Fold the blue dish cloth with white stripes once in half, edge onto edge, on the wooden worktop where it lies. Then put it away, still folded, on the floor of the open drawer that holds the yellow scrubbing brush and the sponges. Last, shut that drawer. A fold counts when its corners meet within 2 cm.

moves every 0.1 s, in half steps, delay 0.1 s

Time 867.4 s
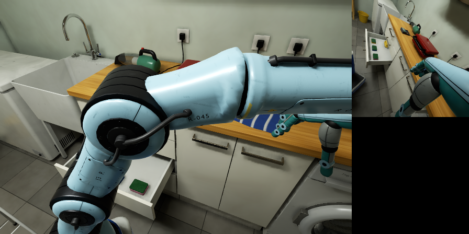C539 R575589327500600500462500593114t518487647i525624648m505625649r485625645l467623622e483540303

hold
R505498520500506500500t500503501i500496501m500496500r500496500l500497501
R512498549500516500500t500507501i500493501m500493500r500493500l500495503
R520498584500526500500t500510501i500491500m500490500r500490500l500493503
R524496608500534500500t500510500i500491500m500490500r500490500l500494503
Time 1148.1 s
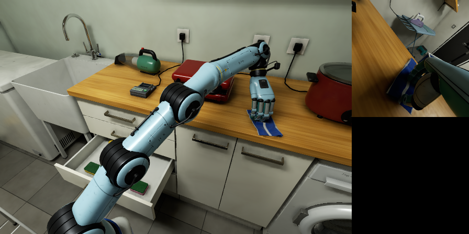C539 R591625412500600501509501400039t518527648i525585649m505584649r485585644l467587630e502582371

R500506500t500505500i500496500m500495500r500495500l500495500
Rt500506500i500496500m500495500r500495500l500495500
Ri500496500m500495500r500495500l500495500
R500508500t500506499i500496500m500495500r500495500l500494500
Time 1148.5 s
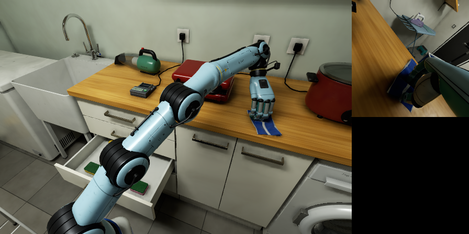C539 R591625412500600501509501400029t518532649i525580649m505577649r485578644l467581630e502582371

Rt500506499i500496500m500495500r500495500l500494500
Rt500506500i500496500m500495500r500495500l500494500
R500506500i500496500m500495500r500495500l500494500
Rt500504500i500496500m500495500r500495500l500494500
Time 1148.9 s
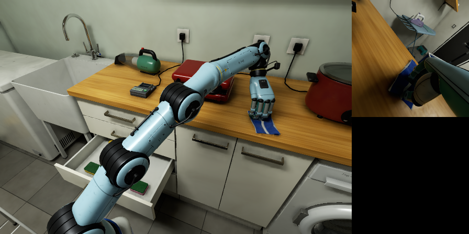C539 R591625412500600501509501400018t518537648i525575649m505571649r485572645l467573630e502582371

Rt500506500i500496500m500495500r500495500l500494500
Rt500507500i500495500m500495500r500495500l500494500
Rt500506500i500495500m500494500r500495500l500494500
Rt500507499i500495500m500494500r500495500l501494500
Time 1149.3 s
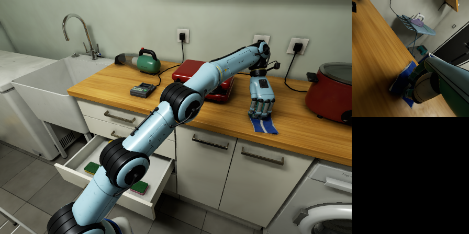C539 R591625412500600501509501400007t518542649i525569649m505565649r485565645l467565630e502582371

Rt500508499i500495500m500494499r500495500l501495500
Ri500495500m500495499r500495500
Rt500502499i500494500r500496500
Ri500493499m500498499
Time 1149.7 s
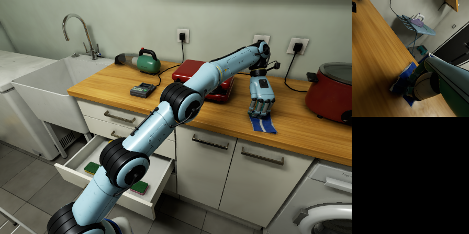C539 R591625412500600501509501400000t518545649i525565650m504561650r485559645l467560630e502582371

Rt500506499i500496499
R500508500t501513497i500495498m501497499
Rt502519495i499493497m501495498
Rt502522493i499490496m501493497
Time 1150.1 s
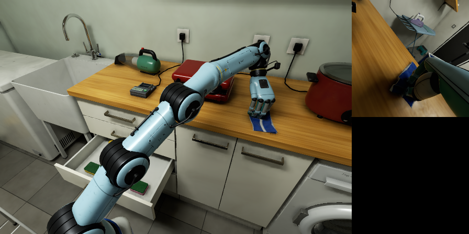C539 R591625412500600501509501400000t518545649i525563650m505561650r485557645l468560630e502582371

R500508500
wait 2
R501492497
R500474496497500499500
R500452491497498499500
R500434487500494500500i499489496m500492496
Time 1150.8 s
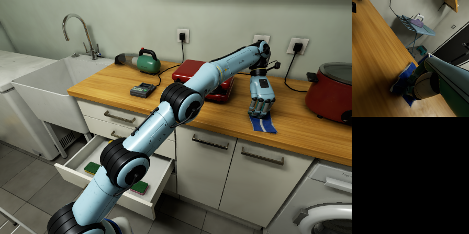C539 R591623411500600500509500400000t518546649i526563650m505562651r485557645l468560630e502582372

R501424478503488501500
R501416469503482501500
R500414462504476500500t501521492m501492496
R504418461504472500500
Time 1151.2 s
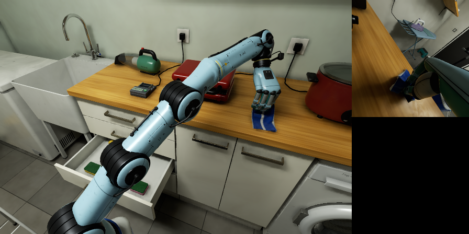C539 R591610408499600501516501401000t519546649i526563650m504561650r485557645l468560630e500576368

R511432462504466500500
R518446463502462499500
R521456464500458500500
R523460465500456500500
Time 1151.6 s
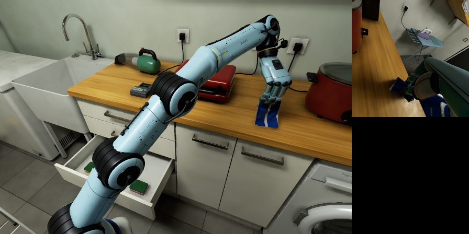C539 R593599401498600503536503407000t519547649i526563650m504561650r485557645l468560630e495566360

R523460465502456499500
R523462465502458499500
R521462466502460499500
R520466468502462499500t501520493
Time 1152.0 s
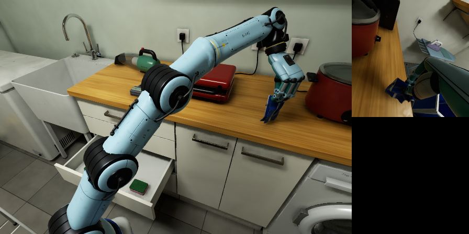C539 R597592395497600503559504419000t519547649i526564650m504561650r485557645l468560630e491558353

R514476478502474499500
R507486488502486499500
hold
hold
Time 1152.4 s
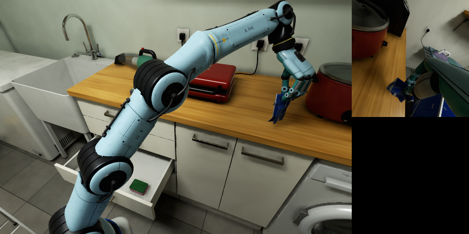C539 R599589392496600503570505429000t519547649i526564650m504561650r485557645l468560630e489555349

hold
hold
hold
hold
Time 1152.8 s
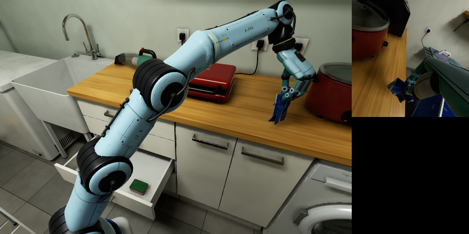C539 R599589392497600503570505429000t519547649i526564650m504561650r485557645l468560630e489554349

hold
hold
hold
hold
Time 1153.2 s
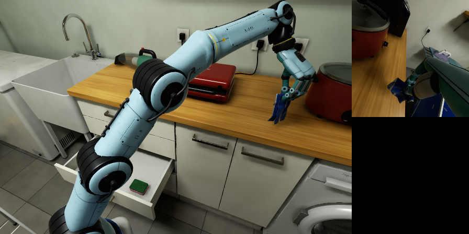C539 R599588392497600503570505429000t519547649i526564650m504561650r485557645l468560630e489554349

hold
hold
hold
hold
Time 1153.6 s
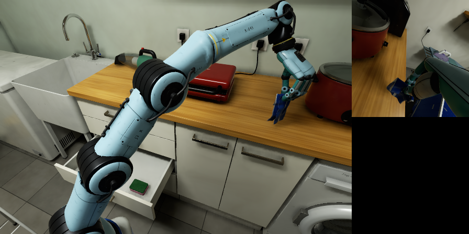C539 R599588392497600503570505429000t519547649i526564650m504561650r485557645l468560630e489554349

hold
hold
hold
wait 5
R485500496500484500500
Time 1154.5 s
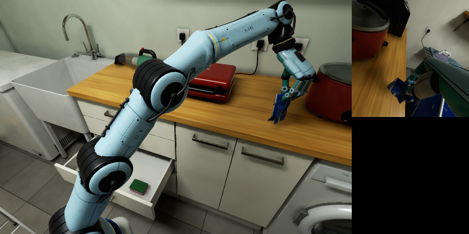C539 R599588392497600503570505429000t519547649i526564650m504561650r485557645l468560630e489554349

R471498494501468502500
R458494491501456502500
R456496492501454502500
R455498493501454502500
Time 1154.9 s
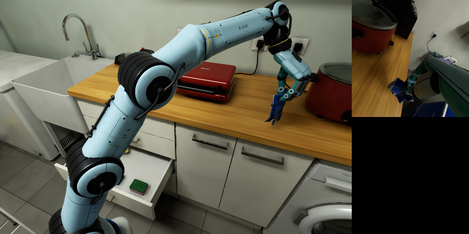C539 R594588391495600502584506445000t519547649i526564650m504561650r485557645l468560630e480546342

R454496491501454502500
R454496491502452504500
R454496491504452503500
R455498493504452503500
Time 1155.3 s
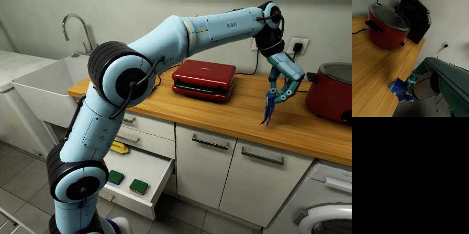C539 R586588389493600501595507471000t519547649i526564650m504561650r485557645l468560630e469539334

R455496493504452503500
R453496494501452502500
R452496492501454502500
R447496492501454502500
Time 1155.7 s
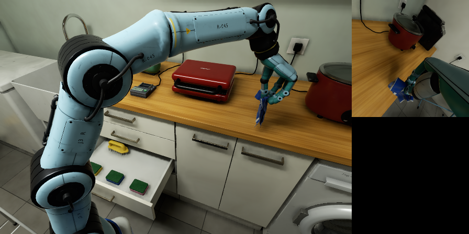C539 R577588388491600499600509499000t519547649i526564650m504560650r485557645l468560630e460534327

R444496489502454504500
R439498489501452502500
R435500489501452502500
R432500488501452502500
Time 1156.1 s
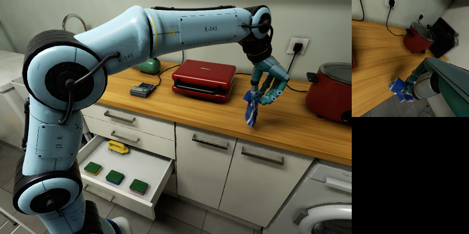C539 R567587386491600497596510527000t520547649i526564650m504560650r485557645l468560630e451531320

R430500489501454502500
R430498487501454502500
R430498487501452502500
R430498487499452503500
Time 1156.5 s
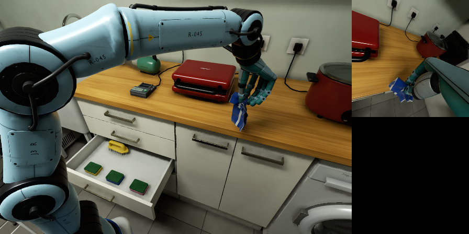C539 R555587384492600494584510553000t520547649i526564650m504560650r485557645l468560630e442529314

R430500489499452503500
R429502489499452503500
R430504491501452502500
R427510495501454502500
